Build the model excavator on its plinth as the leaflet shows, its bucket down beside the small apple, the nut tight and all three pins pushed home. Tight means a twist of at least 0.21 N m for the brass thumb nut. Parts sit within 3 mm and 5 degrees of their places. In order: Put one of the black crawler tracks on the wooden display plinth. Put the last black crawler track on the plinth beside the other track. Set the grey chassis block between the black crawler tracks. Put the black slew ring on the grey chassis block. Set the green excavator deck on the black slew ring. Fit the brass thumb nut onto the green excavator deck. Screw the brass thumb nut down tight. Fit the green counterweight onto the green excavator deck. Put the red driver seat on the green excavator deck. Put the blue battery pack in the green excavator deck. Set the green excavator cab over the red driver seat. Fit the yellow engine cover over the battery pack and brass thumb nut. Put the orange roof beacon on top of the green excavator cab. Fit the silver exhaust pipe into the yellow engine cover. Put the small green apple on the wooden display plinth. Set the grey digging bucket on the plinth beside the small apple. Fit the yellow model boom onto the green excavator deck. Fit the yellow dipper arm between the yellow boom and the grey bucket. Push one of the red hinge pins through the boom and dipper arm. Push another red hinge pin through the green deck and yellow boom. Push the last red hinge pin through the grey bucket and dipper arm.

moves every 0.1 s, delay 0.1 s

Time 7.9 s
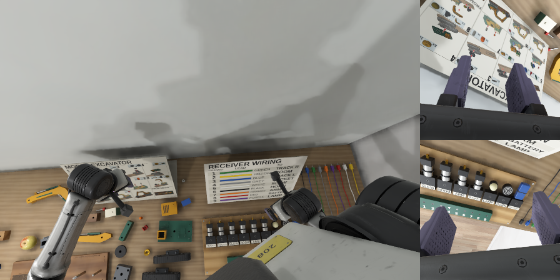C572 R564685249502600499584499555094e608624183 L426668265500600500415500447045e400632188 E468572

hold
R500505500e500505500 L500505500e500505500
R500513500e500513500 L500513500e500513500
R500520500e500520500 L500520500e500520500
R500525500e500522500 L500525500e501522500
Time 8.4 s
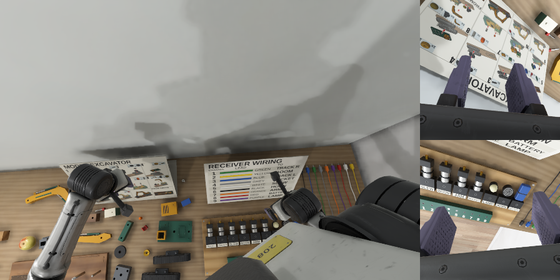C571 R567685245502600499583499555094e611624179 L428668260500600500416500446045e402633182 E468572

R500526500e500522501 L500526500e501522499
R500523500e500521500 L500523500e501521499
R500520500e500520500 L500520500e500520500
R500516500e500519499 L500516500e499519501
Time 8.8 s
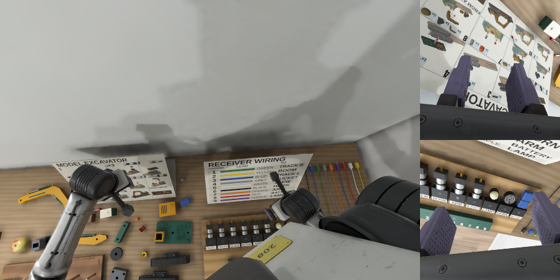C572 R567685248502600499584499554094e610623181 L428668264500600500415500448045e402632187 E468572

R500509500e501515499 L500509500e498514501
R500502500
hold
L500500500
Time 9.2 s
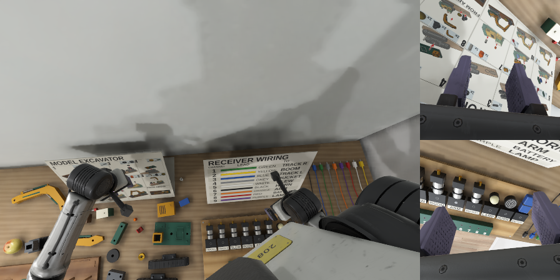C572 R565686249502600499583499555094e610624183 L426668264500600500416500446045e401632186 E468572

hold
hold
E509509
E529508
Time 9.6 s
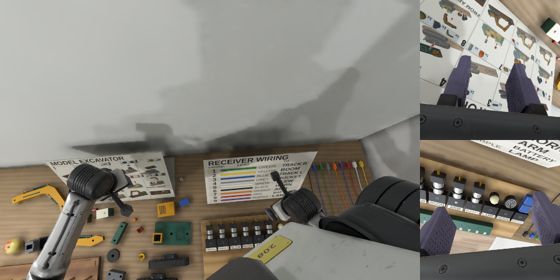C572 R565686249502600499583499555094e610624183 L426669263500600500416500446045e401633186 E468572

E557506
E587504
E615502
E638499
